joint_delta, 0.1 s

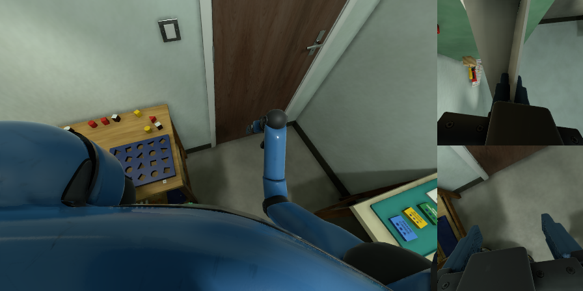R joints -17 17 112 0 -104 0, 565 -65 910, 41 13 -90, 29 -96 0, 94. L joints 79 37 81 -46 -77 -154, 49 894 1010, -59 64 -49, -80 -51 31, 7. Torso joints 608. Base. Camera 94 18 1517, 48 13 -87, 25 -97 0

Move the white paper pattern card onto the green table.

L548526448519554491493 B500500500
